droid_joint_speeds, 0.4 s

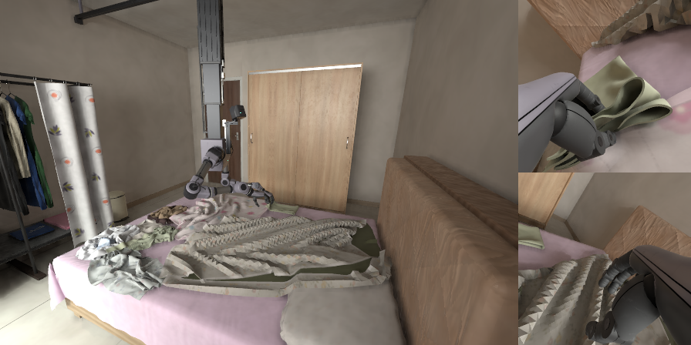R joints -33 58 137 26 -33 23, 399 -302 762, 31 15 -94, 84 41 34, 50, tips 15 14 124, 23 79 125, 5 79 125, -14 79 122, -35 80 109. L joints -9 8 96 28 -39 -26, 461 271 524, 23 -7 -97, -93 29 -24, 5, tips 15 -37 123, 21 -57 126, 5 -57 125, -11 -54 122, -29 -52 110. Torso joints 273. Base. Camera 451 -1769 1380, -5 97 -25, 100 5 1

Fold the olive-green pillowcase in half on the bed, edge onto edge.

[-0.01, 0.01, 0.00, -0.01, 0.01, 0.02, 0.48, 0.000, 0.000, 0.000, 0.000, 0.000, 0.000, 0.000, 0.000, 0.000, 0.000, 0.000, 0.000, 0.000, 0.000, 0.000, -0.10, 0.10, -0.14, 0.59, 0.43, -0.49, 1.00, -0.001, 0.007, 0.007, 0.001, -0.006, 0.004, 0.000, 0.000, 0.000, -0.001, -0.004, 0.001, 0.000, 0.000, 0.000, 0.000, 0.000, 0.000, 0.000]
